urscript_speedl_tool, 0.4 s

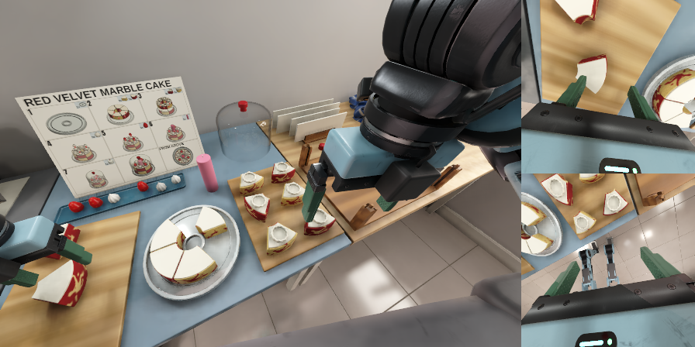R 127 215 139, 0 100 0, 99 0 15, 110. L -385 363 98, 0 100 0, 90 0 43, 75. Base. Camera 458, 0 72 69, 100 0 0

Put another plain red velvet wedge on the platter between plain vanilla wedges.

speedl(in_tool([0.000, 0.000, 0.000, 0.00, 0.00, 0.00]), a=5) # right
rq_move(0) # right
speedl(in_tool([-0.003, -0.070, 0.005, -0.01, 0.01, 0.14]), a=5) # left
rq_move(80) # left
set_base([0.000, 0.000, 0.000])
